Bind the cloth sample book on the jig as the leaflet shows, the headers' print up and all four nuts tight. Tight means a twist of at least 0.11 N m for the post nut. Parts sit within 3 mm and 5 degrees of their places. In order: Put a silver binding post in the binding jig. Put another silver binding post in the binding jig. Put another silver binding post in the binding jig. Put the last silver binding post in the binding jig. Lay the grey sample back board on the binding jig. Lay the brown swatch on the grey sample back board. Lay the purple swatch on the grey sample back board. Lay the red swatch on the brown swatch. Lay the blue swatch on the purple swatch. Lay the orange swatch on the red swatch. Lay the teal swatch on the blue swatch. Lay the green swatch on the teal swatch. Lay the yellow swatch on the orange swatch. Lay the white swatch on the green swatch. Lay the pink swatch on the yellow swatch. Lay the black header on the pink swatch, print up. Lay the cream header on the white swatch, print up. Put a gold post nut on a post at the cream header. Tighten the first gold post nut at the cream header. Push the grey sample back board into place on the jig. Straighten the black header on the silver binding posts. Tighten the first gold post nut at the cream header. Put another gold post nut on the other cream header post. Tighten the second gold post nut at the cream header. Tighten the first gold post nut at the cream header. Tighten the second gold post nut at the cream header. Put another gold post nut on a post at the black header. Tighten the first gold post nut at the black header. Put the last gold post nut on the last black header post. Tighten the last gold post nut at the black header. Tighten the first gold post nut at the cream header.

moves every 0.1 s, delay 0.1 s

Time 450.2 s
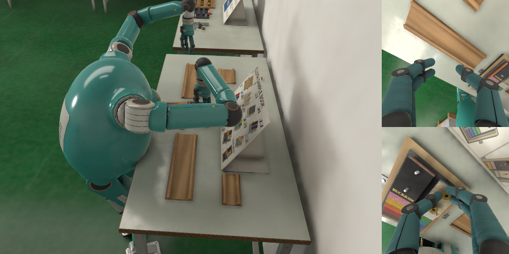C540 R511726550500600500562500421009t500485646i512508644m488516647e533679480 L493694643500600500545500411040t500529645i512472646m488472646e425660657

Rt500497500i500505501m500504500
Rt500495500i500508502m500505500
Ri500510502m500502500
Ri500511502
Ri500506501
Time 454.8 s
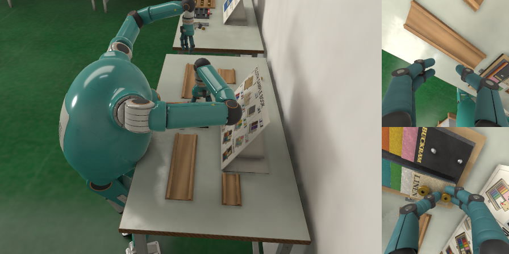C540 R510727551501600500595500531011t500484646i512507647m488517647e533677481 L493694643500600500545500411040t500529645i512472646m488472646e425660657

Rt500526486i500482490m500478491
Ri500487492m500478490
Ri500492495m500476489
R501499501t500523488i500494497
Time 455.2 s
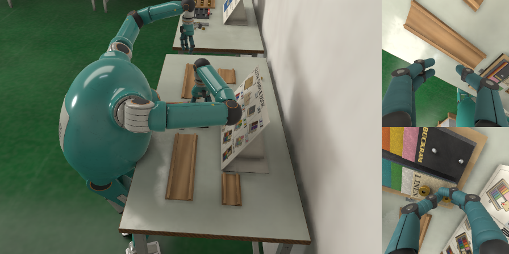C540 R509727551501600500595500531001t500488644i512495640m488516647e533678481 L493694642500600500545500411040t500529645i512472646m488472646e425660657

hold
hold
R502499501500507500500
R502499501500513500500
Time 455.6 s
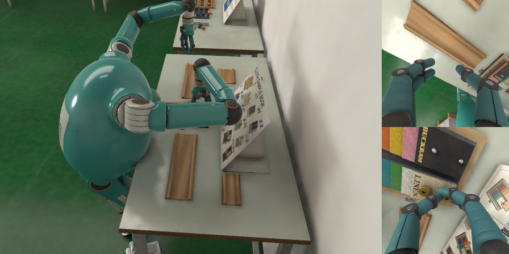C540 R509727551501600499595500531000t500488644i512495641m488516647e533678481 L493694642500600500545500411040t500529645i512472646m488472646e425660657

R502499501500515500500
R502500501500515500500
R503500501500516500500
R503499501500515500500
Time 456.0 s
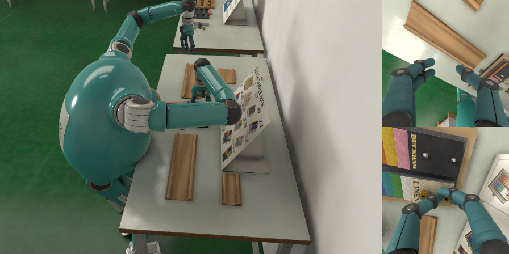C540 R510727551500600499599500511000t500489644i512495641m488516647e533678481 L493694643500600500545500411040t500529645i512472646m488472646e425660657

R502499500500509500500
hold
hold
R502500500500507500500e501496499
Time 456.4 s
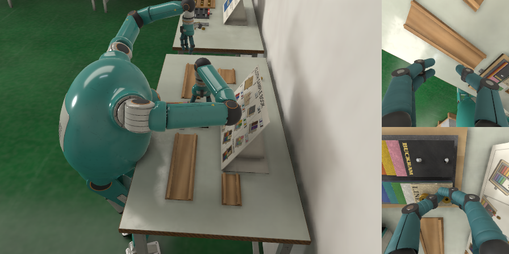C540 R510727552500600499600500498000t500489644i512495641m488516647e533678482 L493694643500600500545500411040t500529645i512472646m488472646e425660657

R503500499500514500500
R503500499500516500500
R502499499500516500500t500521489m500475489
R502499499500516500500
